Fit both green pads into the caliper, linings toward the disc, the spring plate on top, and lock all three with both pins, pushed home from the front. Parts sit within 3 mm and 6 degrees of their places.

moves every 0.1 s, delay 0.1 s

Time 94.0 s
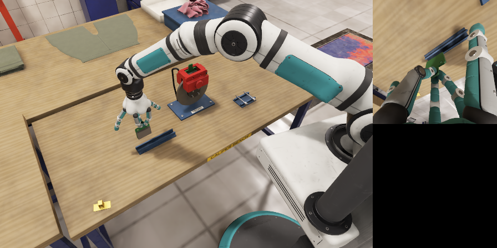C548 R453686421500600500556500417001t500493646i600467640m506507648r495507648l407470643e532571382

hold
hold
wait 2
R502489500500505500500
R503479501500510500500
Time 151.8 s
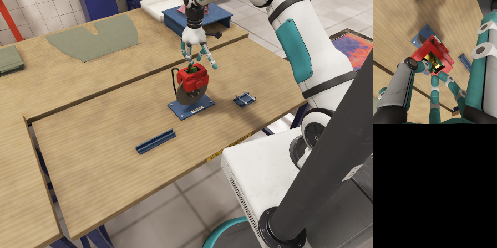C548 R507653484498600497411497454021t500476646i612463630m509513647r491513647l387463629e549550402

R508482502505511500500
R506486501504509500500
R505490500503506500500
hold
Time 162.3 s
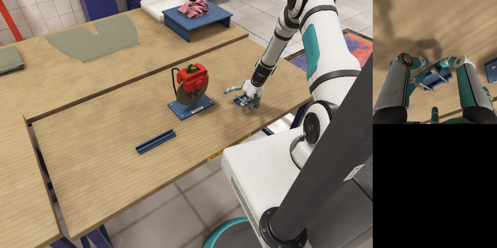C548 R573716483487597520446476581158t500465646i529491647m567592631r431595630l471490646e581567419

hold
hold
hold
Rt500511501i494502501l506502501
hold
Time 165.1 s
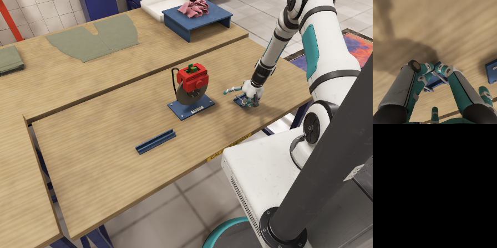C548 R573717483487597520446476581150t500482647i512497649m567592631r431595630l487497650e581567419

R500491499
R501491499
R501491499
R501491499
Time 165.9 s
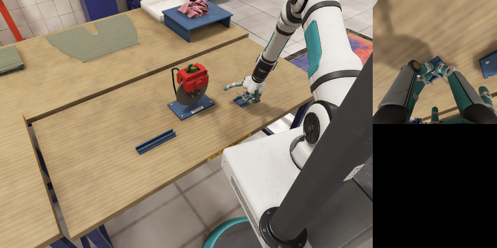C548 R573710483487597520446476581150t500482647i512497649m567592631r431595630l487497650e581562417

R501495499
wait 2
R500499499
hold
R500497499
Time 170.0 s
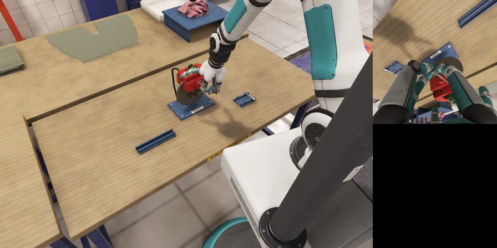C548 R521668453485596522446473580150t500482647i512497649m567592631r431595630l487497650e559528382

hold
hold
R500499501
R499500503501500501500
R498501505
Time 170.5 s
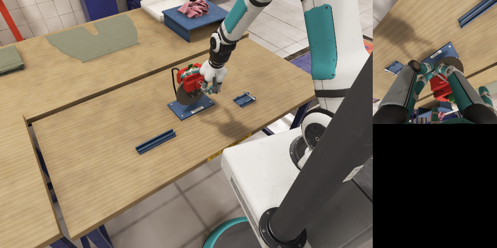C548 R521668453485596522447473580150t500482647i512497649m567592631r431595630l487497650e559528382

R497501507501500501500
R496500508502500501500
R496499507
R497500505501500501500
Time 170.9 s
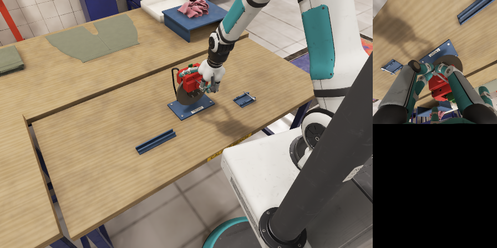C548 R519669456484596524447471580150t500482647i512497649m567592631r431595630l487497650e558529383

R499500503501500501500
hold
R501498500
hold
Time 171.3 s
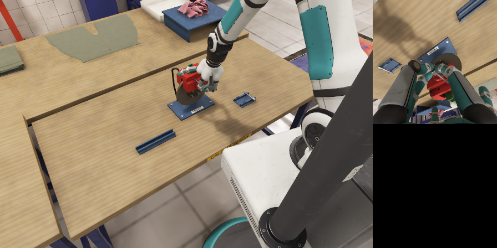C548 R518669458483595525447470579150t500482647i512497649m567592631r431595630l487497650e557530384

hold
R501499500
R500499500
R500499501
R499498501
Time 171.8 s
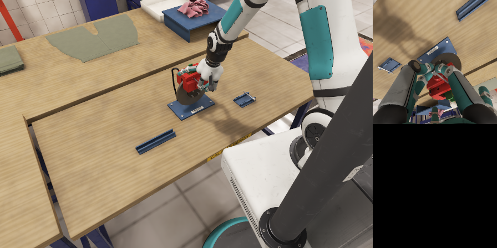C548 R517669458483595525447470579150t500482647i512497649m567592631r431595630l487497650e557530384

R499498502
R499499503
R499499503
R499499503
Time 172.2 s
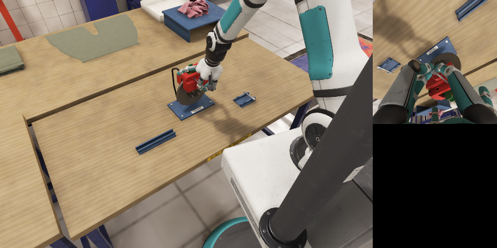C548 R517669459484595525447470579150t500481647i512495650m567592631r431595630l487494650e557531385

R498498504
R498498505t500502499
R498498505t500503498
R498499505t500507496
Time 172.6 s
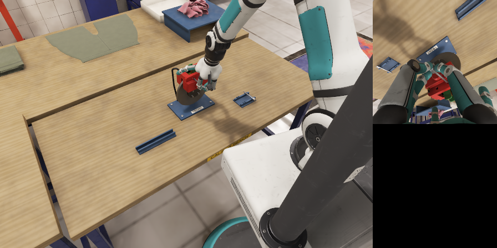C548 R516669459484596525447471579152t500479648i512495650m567592631r431595630l487494650e556531385

Rt500510495
R498498505t500513493
Rt500516492
hold
hold
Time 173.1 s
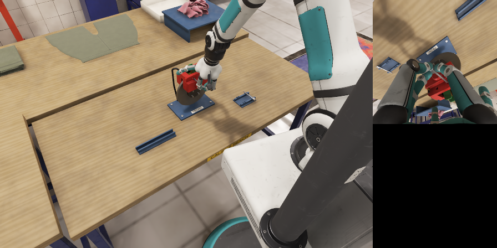C548 R516669459484596524447471580151t500480647i512495649m567592631r431595630l487495650e556531386

hold
R499499505t500503500
Rt500504500
R500499503t500507499
R501498500t500511497
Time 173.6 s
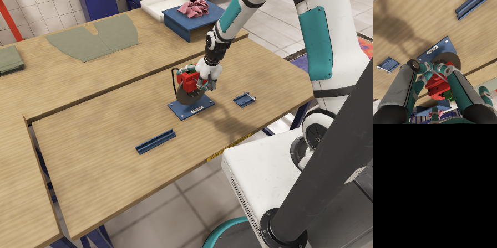C548 R517669460484596524447471580153t500478648i512495650m567592631r431595630l488495650e556531386

R502498499t500515493
R502498498t500516491l509501496
R501498498
R501497497
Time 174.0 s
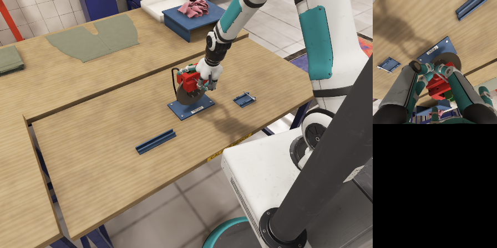C548 R517669459484595525447470579149t500483647i512499649m567592631r431595630l488499649e557531385

R501497498
R501497498
hold
hold
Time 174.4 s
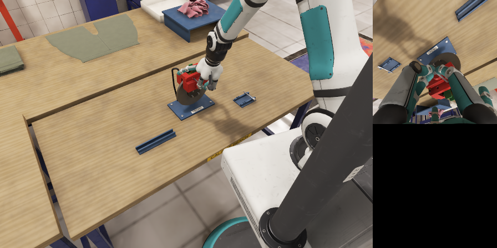C548 R517668458483595525447470579147t500487645i511500648m567592631r431595630l488499649e557530384

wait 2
R501499499
R501499498
R501498498
hold
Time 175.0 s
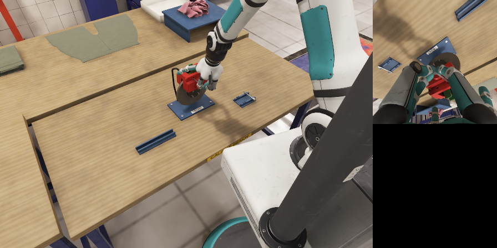C548 R517668458483595525447470579146t500488644i511501648m567592631r431595630l488500649e557530384

R501498499
R501498499
R501498499
R501498499
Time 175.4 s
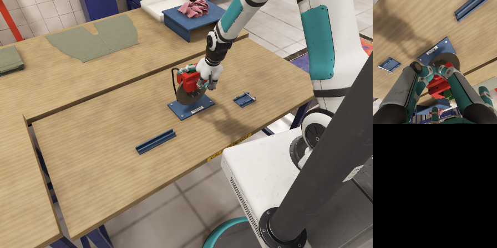C548 R517668457483595525447470579145t500489643i511501648m567592631r431595630l488500649e557529383

Rt500488505
Rt500489505
hold
Rt500498501
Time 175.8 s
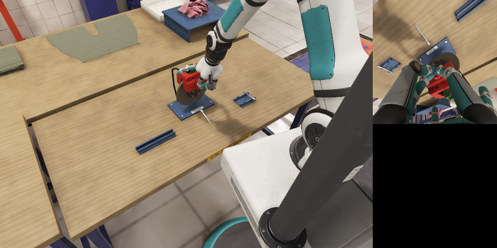C548 R517667457483595525447470579149t500483646i506498647m567592631r431595630l493497648e557529383

hold
hold
hold
hold
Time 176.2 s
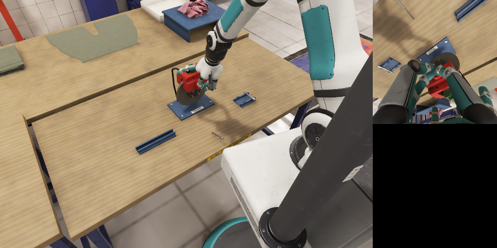C548 R517667457483595525447470579150t500481647i506498647m567592631r431595630l493497648e557529383

hold
hold
hold
Rt500498500i500500499l501500499
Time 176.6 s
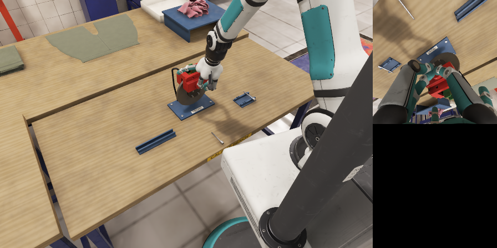C548 R517667457483595525447470579150t500481647i506498647m567592631r431595630l493497648e557529383

Rt500492498i506498501l494499501
Rt500491499
Rt500489500i506498501l494499501
Rt500486501i506498500l494498501
Ri506498500l494498500
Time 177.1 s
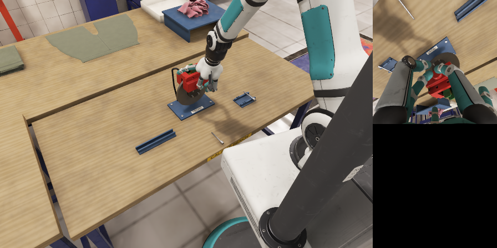C548 R517667457483595525447470579157t500472646i512496647m567592631r431595630l488496648e557529383

Ri506498500l494498500
Ri506498500l494498500
Ri506498500l494498500
Ri506498500l494498500
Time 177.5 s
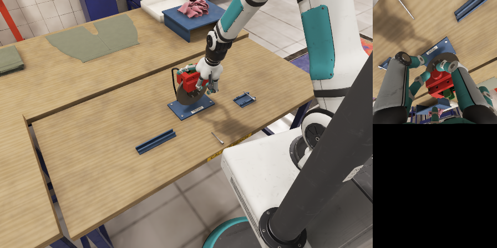C548 R517667457483595525447470579158t500461646i518494647m567592631r431595630l482494648e557529383

Ri505498500l494498500
Rl496499499
Rl498500499
R502499498m501502498
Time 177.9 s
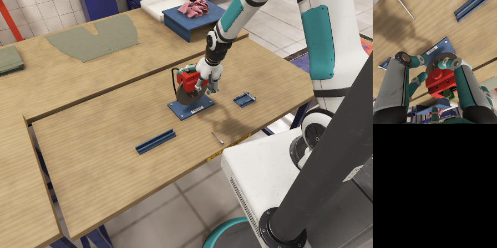C548 R517667457483595525447470579158t500461646i524492647m567592631r431595630l475492648e557529383

R507499491l500500499
R513500482
R519500473
R522502467
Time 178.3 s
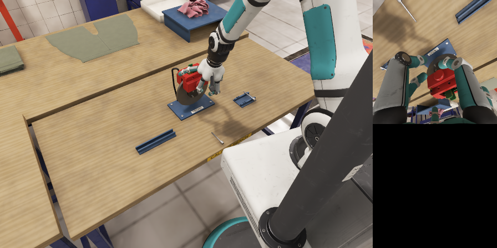C548 R519667454483595525447470579158t500461646i525492647m567592631r431595630l475492647e559528381

R522504465499500500500
R521508466498500499500
R519516469497501498500
R516524472495501497500
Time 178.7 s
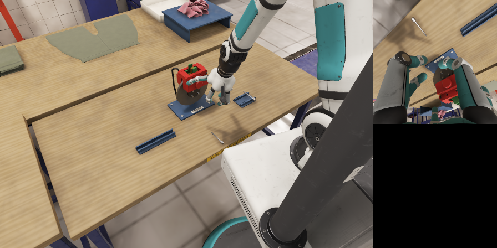C548 R528669440484596524447471580158t500461646i525492647m567592631r431595630l475492646e562524375

R513530476494501496500
R512533479494501496500
R510535483495501497500
R508534486497501498500
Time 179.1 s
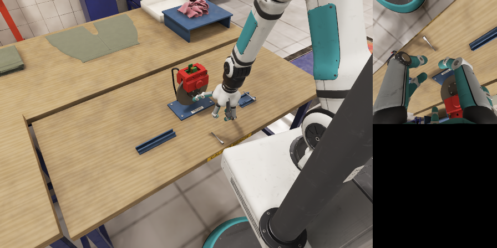C548 R534682429489598517447480582158t500461646i525492647m567592631r431595630l475492646e559527381

R506527491
R504517495
R503509497
R503504498
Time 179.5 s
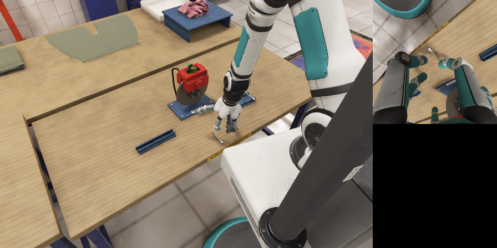C548 R536694425492599515447483583158t500461646i525492647m567592631r431595630l475492646e555534389

R502502499
hold
hold
R501499499500500500500
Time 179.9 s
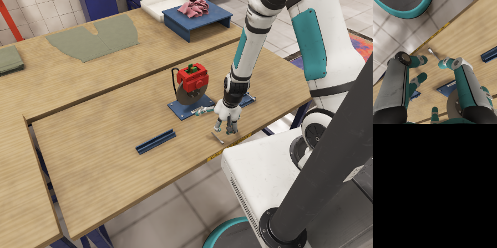C548 R536695425492599515447483583158t500461646i525492647m567592631r431595630l475492646e554536390

hold
hold
Re502501496
R501498500e504502493
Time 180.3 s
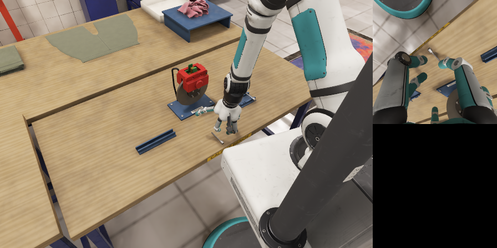C548 R536695425492599515447483583158t500461646i525492647m567592631r431595630l475492646e554535390

Re505503491
Re505503491
Re506504489
Re507505487
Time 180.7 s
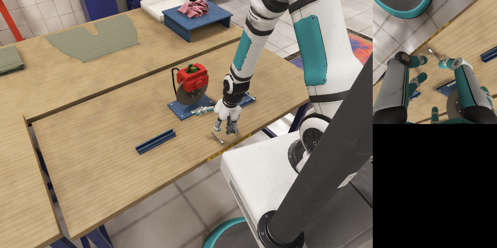C548 R536695425492599515447483583158t500461646i525492647m567592631r431595630l475492646e556537387

Re507506486
Re508507484
Re509508483
Re509509482
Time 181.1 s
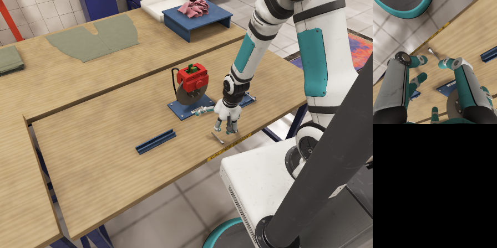C548 R536695425492599515447483583158t500461646i525492647m567592631r431595630l475492646e559539381

Re509509482
Re509510482
Re509511482
Re509512482
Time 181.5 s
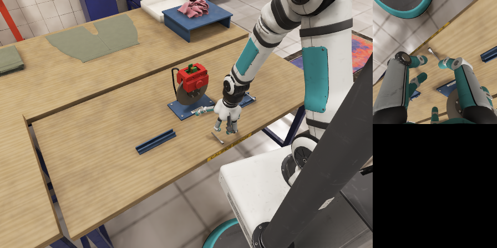C548 R536695425492599515447483583158t500461646i525492647m567592631r431595630l475492646e563543373

Re509512482
Re509513482
Re509514482
Re509515482
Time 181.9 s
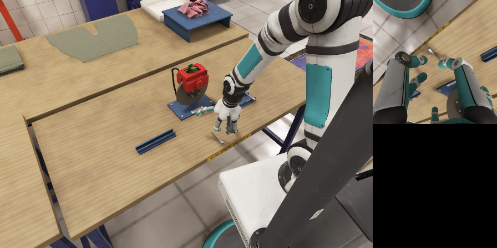C548 R536695425492599515447483583158t500461646i525492647m567592631r431595630l475492646e567548365

Re509515482
Re508515484
Re507513487
R501500500e505511490
